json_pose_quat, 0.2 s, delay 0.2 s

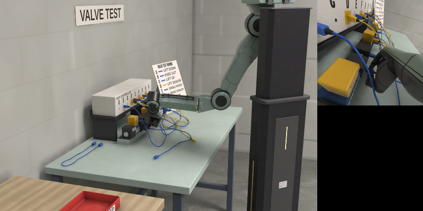R 465 436 43, 26 25 -93, 69 -73 0, 0, tips 20 42 129, 24 69 132, 8 54 76, -14 52 67. Base. Camera -1644 1250 748, 89 -38 -24, -39 -92 -1
{"arm": {"position": [0.465, 0.436, 0.043], "rotation": [0.067, -0.914, -0.362, -0.171], "gripper": 0.000, "thumb": [0.020, 0.042, 0.129], "index": [0.024, 0.069, 0.132], "middle": [0.008, 0.054, 0.076], "ring": [-0.014, 0.052, 0.067]}, "base": [0.000, 0.000, 0.000]}

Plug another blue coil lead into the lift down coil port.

{"arm": {"position": [0.470, 0.443, 0.048], "rotation": [0.068, -0.913, -0.364, -0.171], "thumb": [0.025, 0.060, 0.119], "index": [0.029, 0.048, 0.120]}}
